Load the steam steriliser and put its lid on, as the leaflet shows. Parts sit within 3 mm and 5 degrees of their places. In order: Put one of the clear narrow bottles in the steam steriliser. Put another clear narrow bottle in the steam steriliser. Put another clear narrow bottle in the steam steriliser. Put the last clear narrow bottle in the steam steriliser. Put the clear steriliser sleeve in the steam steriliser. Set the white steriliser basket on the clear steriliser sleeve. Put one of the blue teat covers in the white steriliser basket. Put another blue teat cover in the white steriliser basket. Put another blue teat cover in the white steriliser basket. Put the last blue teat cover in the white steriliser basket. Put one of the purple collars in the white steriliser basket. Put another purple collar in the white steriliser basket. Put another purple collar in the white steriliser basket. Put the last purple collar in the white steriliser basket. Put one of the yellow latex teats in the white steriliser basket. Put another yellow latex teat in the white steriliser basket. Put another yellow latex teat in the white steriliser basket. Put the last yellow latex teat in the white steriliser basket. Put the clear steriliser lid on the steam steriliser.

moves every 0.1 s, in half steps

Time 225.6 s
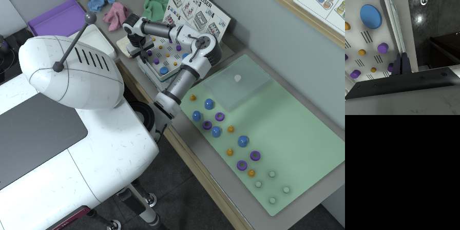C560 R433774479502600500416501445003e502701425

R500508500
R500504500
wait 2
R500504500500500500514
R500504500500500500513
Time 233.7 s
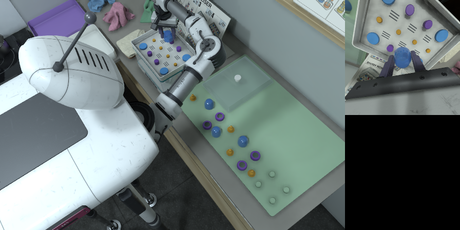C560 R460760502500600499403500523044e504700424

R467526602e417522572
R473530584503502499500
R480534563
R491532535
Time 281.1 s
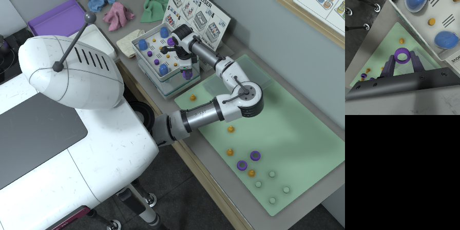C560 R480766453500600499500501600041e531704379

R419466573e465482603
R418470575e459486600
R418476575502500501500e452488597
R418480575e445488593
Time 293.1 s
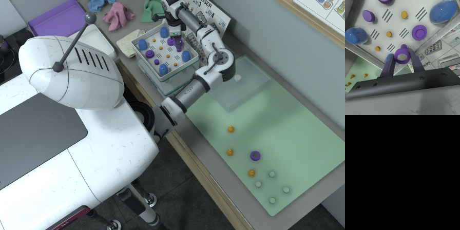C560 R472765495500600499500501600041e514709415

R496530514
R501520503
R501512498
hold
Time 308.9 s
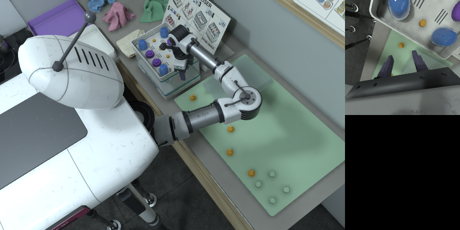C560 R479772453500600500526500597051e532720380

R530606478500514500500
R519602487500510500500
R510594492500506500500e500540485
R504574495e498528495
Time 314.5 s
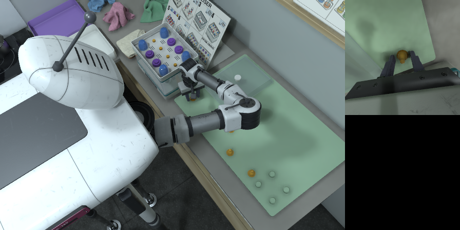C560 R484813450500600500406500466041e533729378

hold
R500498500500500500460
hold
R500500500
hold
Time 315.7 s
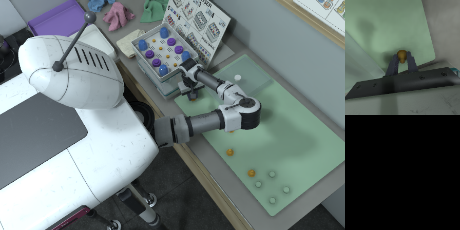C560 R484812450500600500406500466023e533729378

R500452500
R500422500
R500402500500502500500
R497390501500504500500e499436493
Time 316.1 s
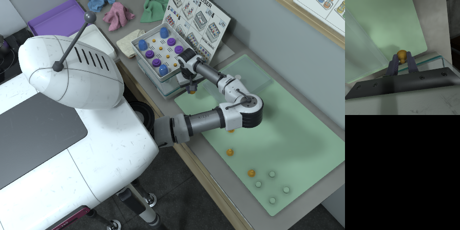C560 R484794450500600500406500467023e533722376

R499388502500508500500e496432494
R497388503499510502500e496442494
R496386505499510502500e495446496
R495388506500512500500e490444502
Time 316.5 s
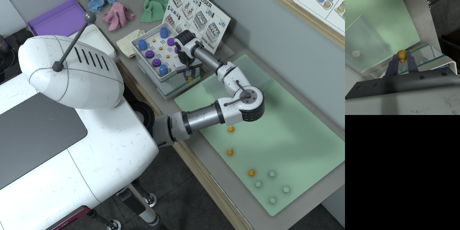C560 R483770451500600500404500473023e532708375

R493390510498512499500e488444508
R492390514499512502500e483444512
R488390517499512502500e482444516
R485392524500512500500e478444525
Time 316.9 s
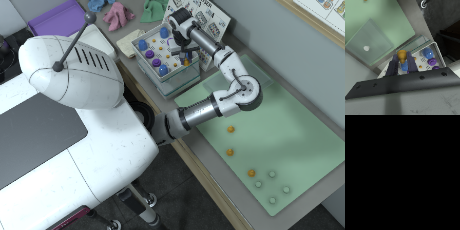C560 R481746454500600500402500482023e529696376

R478396534500512500500e472446538
R466412551500512500500e466454555
R455432565500512500500e459458571
R446462581500512500500e452468586
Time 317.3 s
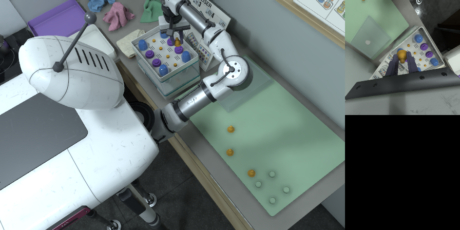C560 R473729465500600500400500491023e522686388

R440486589500510500500e455502600
R436498594502510501500e452522606
R437502595502512501500
R438502593503512499500
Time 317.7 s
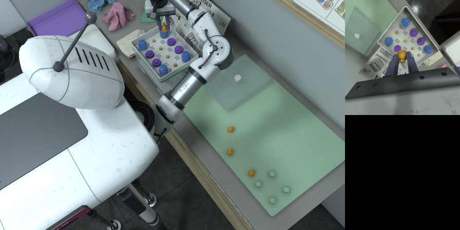C560 R460728485499600499400499499023e511687409

R436504592503512499500
R436510594503512499500e422506581
R439522591502512501500e421510574
R449548578502512501500e435524561
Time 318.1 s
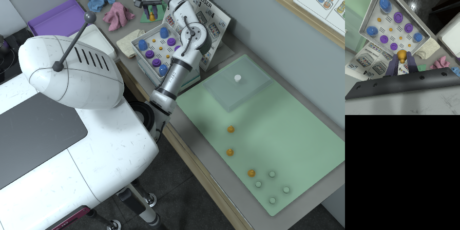C560 R447731504500600499400500508023e494688427

R461576561503512499500e454540549
R474598543503510499500e475548535
R482608529502510501500e491552525
R492608518502508501500e502550516
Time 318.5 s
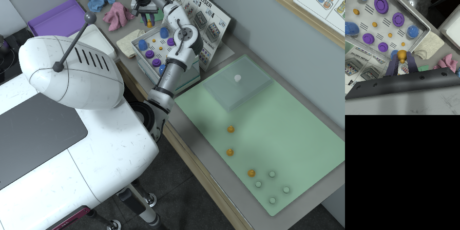C560 R441752513500600500401500516023e488698435

R496602509500506500500e503548512
R498584504e506542507
R499564502e505530504
R500540500
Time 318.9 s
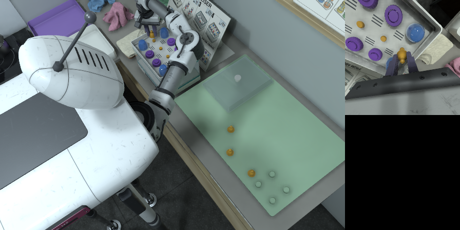C560 R441768513500600499402500518023e488707437

R500524500
R500512500
hold
hold
hold
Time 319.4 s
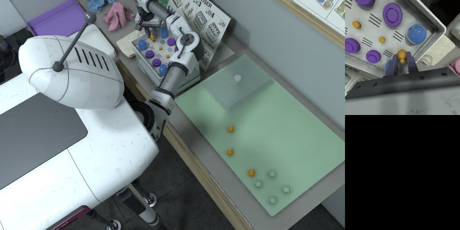C560 R441771513500600500402500518023e489708437

R500514500
R502526501502500501500
R502528501
R501520498
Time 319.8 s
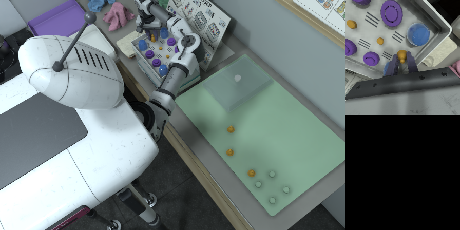C560 R441775513500600500402500517023e489711437

hold
R500508500
hold
hold
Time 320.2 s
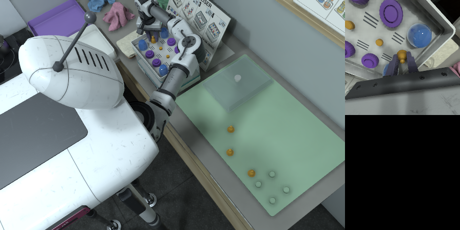C560 R441776513500600500402500517023e490711437

R500500500500500500517
hold
hold
hold
hold
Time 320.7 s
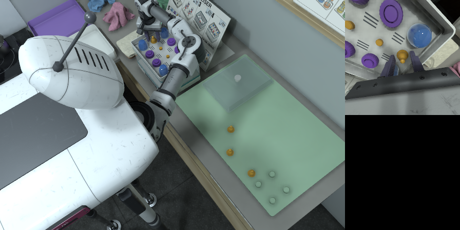C560 R441776513500600500402500517040e490711437

hold
R500478500
R502454496e500470496
R515432481500502500500
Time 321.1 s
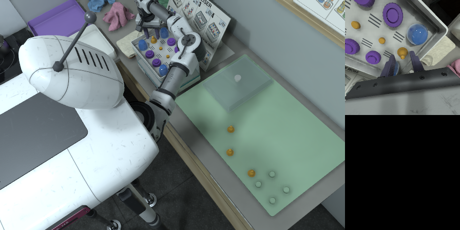C560 R441770513500600500402500518040e490709436

R532426459500506500500
R550440439500514500500
R561464422498520499500e572466434
R566484413498522499500e577472423
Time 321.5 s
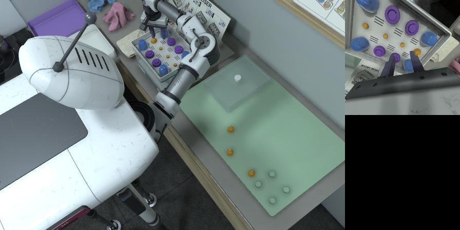C560 R452759499500600501404500528040e501701426

R569494410500522500500e575478417
R569502411499524502500e572490414
R569508411497524501500e564492412
R568514412497524501500e556492409
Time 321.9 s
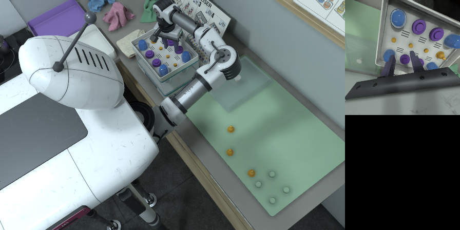C560 R467759480500600501410500544040e517697408

R568516412497522501500e552496405
R568520412498522499500e546500404
R568524412500524500500e541504400
R567526414499524502500e535508397
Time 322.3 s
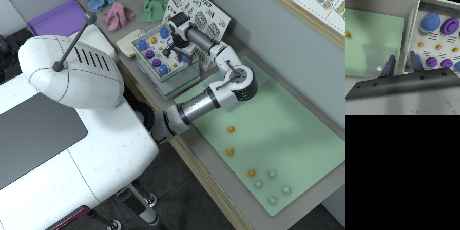C560 R481764461500600501419499559040e527697386

R567526414497524501500e527506396
R567530414498522499500e518504396
R566532413498522499500
R565534415500524500500
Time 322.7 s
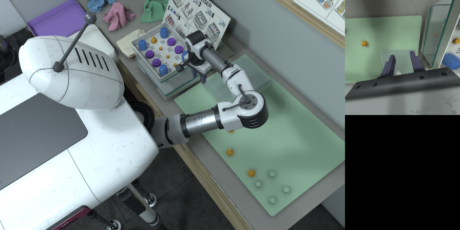C560 R494769445500600500429500570040e531699364

R566536418500524500500e500514397
R566540418498522499500e494512401
R563542419498522499500e490514401
R561546418500524500500e483516407
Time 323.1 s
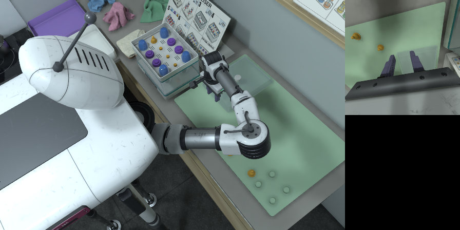C560 R509779425500600500444500583040e531702341

R562548421500524500500
R559554423498520499500
R556560429498516499500
R546564442500510500500e482524448
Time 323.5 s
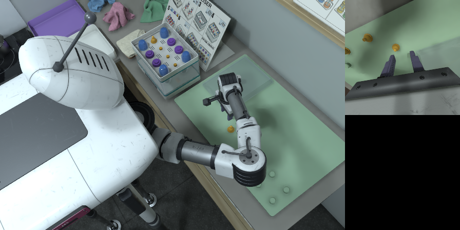C560 R521791409500600500456500590040e526708324

R532562458500506500500
R518550475
R509538491
R503522499
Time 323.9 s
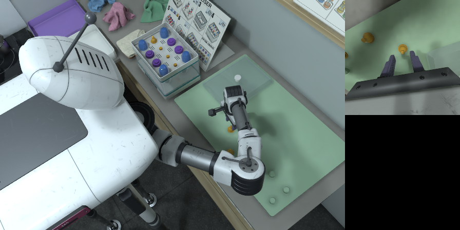C560 R525801405500600500458500591040e525713319

R500510500
hold
hold
hold
R499520502
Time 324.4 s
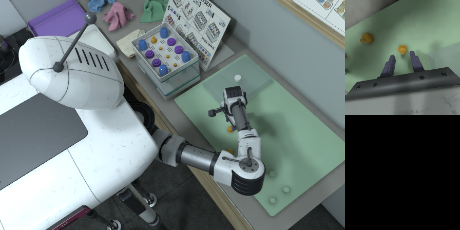C560 R525802405500600500458500591040e525713319

R499542502
R500550500
R500542500
R500526500e503510503
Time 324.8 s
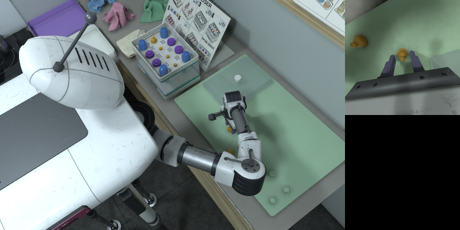C560 R524811405500600500458500591040e526720321

R500512500
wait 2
R500500500
hold
R500500500500500500460
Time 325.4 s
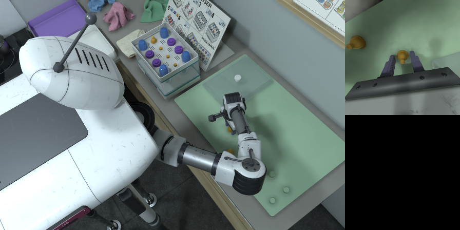C560 R524812405500600500458500591040e526720321

hold
hold
hold
hold
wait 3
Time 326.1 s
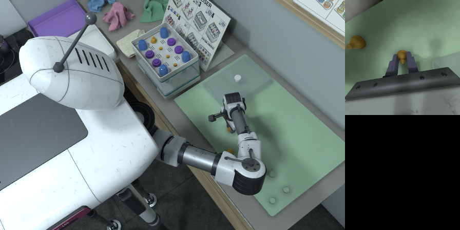C560 R524812405500600500458500591023e526720321

R499478502
R496452505
R487426514
R476410529e504450521
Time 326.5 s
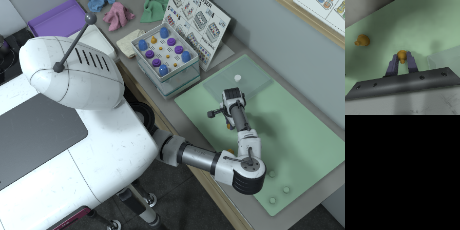C560 R523803407500600500458500591023e526715321

R463410547e511448538
R453418560e516460551
R445430567e518468567
R443438573e519470579
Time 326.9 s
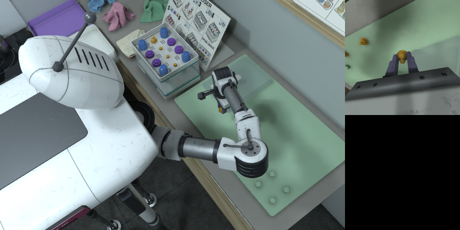C560 R514785418500600500458500591023e529706332

R439444578e518474587
R437450581e514478594
R434456582e509480601
R433460584e504482603
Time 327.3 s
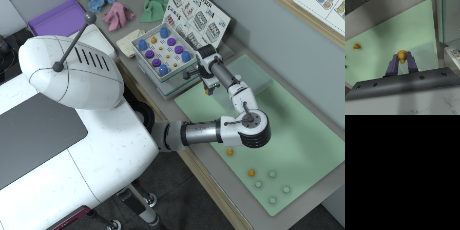C560 R501774435500600499458501591023e532700352

R431466585e496482606
R433468586e490484605
R433470586502500501500e483488604
R431476585e477490604
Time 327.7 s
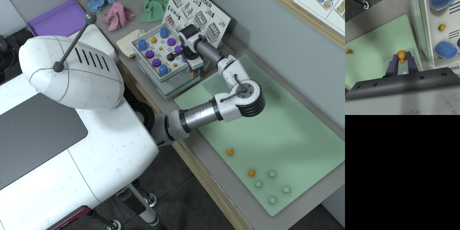C560 R486767453500600499458501591023e530697375

R430480587e470492605
R430482587e462494604
R432486588e457498599
R432488588e453504595
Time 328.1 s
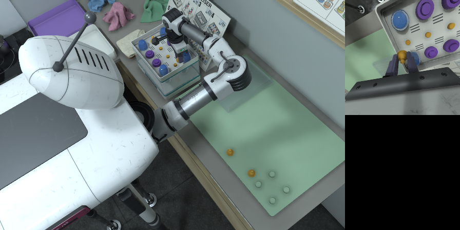C560 R471763472500600499458501591023e522696398

R429492589e444504595
R429500589e439510591
R433508584e438514584
R439516576e441520572
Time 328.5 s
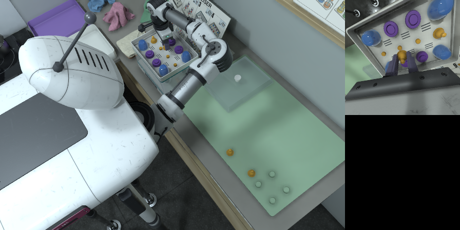C560 R457763491500600499458501591023e509698418

R454526558e454522554
R471534540e472522533
R489530519
R498522505
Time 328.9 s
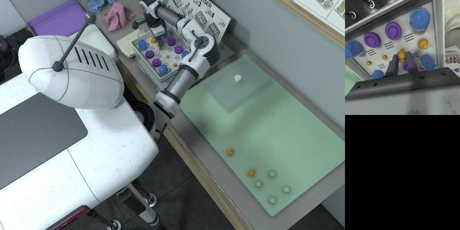C560 R449769500500600499458501591023e501702427

R500510500
R500504500
hold
hold
hold
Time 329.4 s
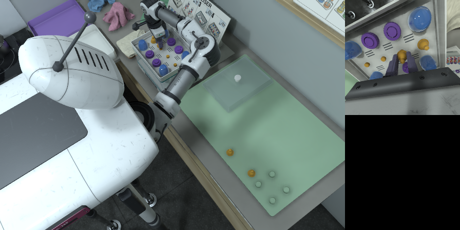C560 R449770500500600500458500591023e501703427

R501514498
R501526498
R501528498
R500520500
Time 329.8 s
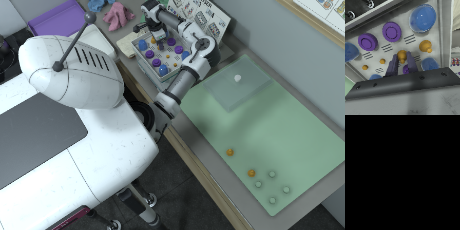C560 R449775500500600500458500591023e502705427

R500510500
R500504500
hold
hold
R500500500499500502517
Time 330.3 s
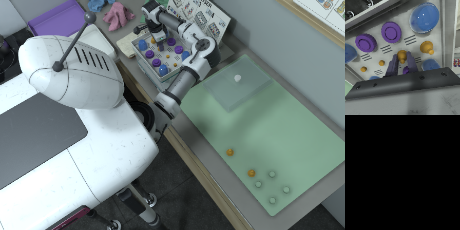C560 R450776500500600500458500591023e502706427

hold
hold
hold
hold
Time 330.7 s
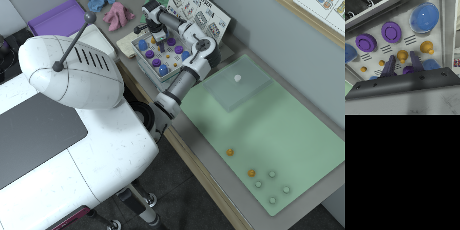C560 R450776500499600499458500591040e502706427

hold
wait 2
R500478500
R502454495e502472490
R515434476e514454473
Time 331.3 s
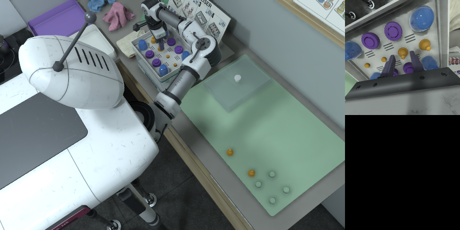C560 R450770499499600500458500591040e502704426

R528428453
R540444430
R552468414500500500500
R556488405e563480410
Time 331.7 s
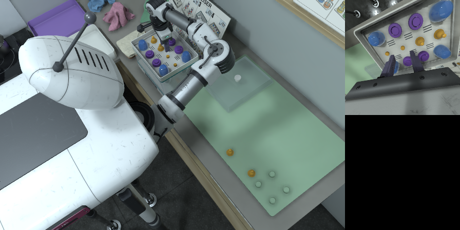C560 R459759483500600500458499591040e512696413

R558500401e559484404
R558508401e553492403
R559514404498500499500e547498401
R556516405e542502398
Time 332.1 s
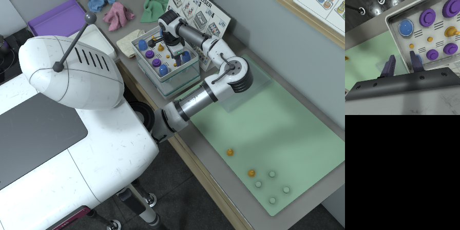C560 R472761462500600501458499591040e524694392

R557520403e537506394
R557522403e531510389
R556526405e522512387
R556528405e514514386
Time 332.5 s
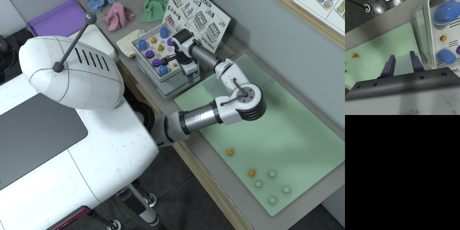C560 R483766442500600501458499591040e530695368

R556528405e507516382
R555530407e499518381
R555532407e488518381
R557534407498500499500
